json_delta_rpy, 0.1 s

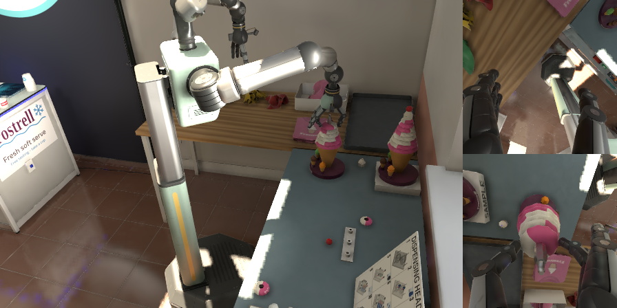R 611 -90 1031, -3 2 -100, -92 38 3, 62, tips 0 -41 145, 23 87 141, 0 39 147, -23 79 145. L 347 322 1244, 0 0 -100, 0 -100 0, 126, tips 0 76 145, 23 -74 147, 0 -74 147, -23 -74 147. Base. Camera -130 -1431 1902, 17 82 -55, 96 -27 -10

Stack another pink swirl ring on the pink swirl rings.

{"right": {"position": {"x": 0.0, "y": -0.2, "z": 0.6}}}
